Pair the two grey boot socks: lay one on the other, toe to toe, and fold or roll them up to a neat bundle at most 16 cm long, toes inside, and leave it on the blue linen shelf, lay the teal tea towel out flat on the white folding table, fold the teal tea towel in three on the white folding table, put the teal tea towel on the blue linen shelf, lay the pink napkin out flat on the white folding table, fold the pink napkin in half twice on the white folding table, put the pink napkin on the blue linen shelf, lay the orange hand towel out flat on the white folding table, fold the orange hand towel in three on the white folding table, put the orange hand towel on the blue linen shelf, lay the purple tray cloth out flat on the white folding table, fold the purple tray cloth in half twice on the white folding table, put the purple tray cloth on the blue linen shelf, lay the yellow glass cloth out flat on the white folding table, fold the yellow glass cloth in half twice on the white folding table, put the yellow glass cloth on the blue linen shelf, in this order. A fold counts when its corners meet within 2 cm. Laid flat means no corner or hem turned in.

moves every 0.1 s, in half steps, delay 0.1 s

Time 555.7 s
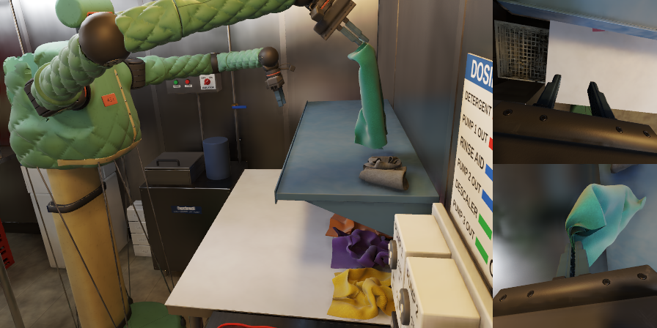C520 R577518520572567484434574515004e415501492 L534591697523597493471500404046e451550807

R530500483
R516498487
R505498494
hold
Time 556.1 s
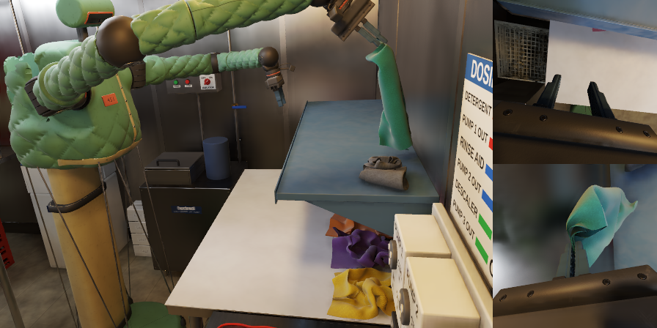C520 R586519516572567484435574515004e421503497 L534591697523597493471500404046e451549807

hold
hold
hold
hold
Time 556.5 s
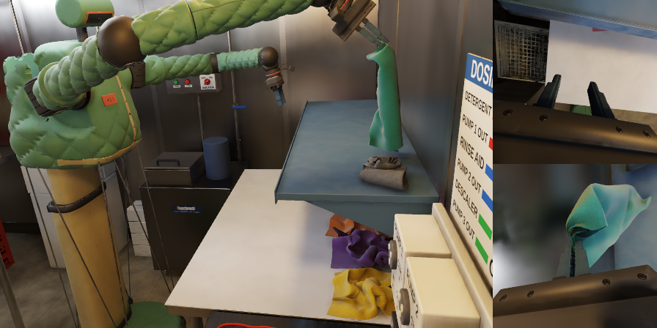C520 R586519516573567484435574515004e422503497 L534591697523597493471500404046e451549807

hold
hold
hold
hold
